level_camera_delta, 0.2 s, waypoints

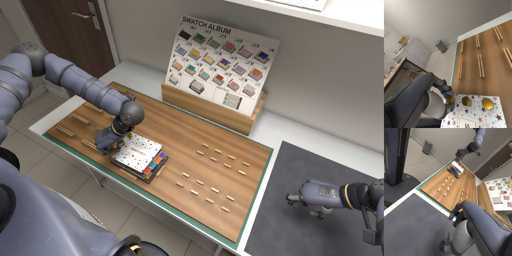R 349 634 233, 0 100 0, -88 0 48, 17, tips 17 24 107, 17 69 107, 6 43 74, -10 40 66, -21 39 60. L -266 657 455, 0 100 0, 100 0 7, 11, tips 14 -32 124, 24 -57 125, 7 -59 125, -10 -43 56, -22 -42 51. Base. Camera 748, 3 76 65, 100 -3 0

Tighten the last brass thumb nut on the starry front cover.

R501499500500500500501t500499500i500500500m500500499r500500499l500500499 L500499500501535500489t500484495i498507497m500508496r500500500l500500500 B500500500
